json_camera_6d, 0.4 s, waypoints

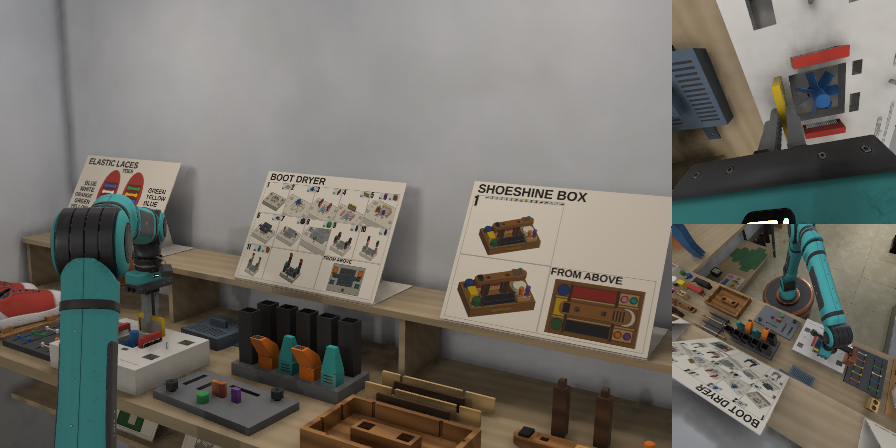R -455 227 1829, 0 98 19, -56 16 -81, 9. Camera 1461, 0 -98 -19
{"arm": {"position": [-0.455, 0.227, 1.829], "rotation": [0.830, 0.107, -0.547, -0.557, 0.161, -0.815], "gripper": 0.009}}

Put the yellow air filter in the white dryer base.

{"arm": {"position": [-0.454, 0.235, 1.830], "rotation": [0.831, 0.109, -0.546, -0.556, 0.164, -0.815], "gripper": 0.000}}
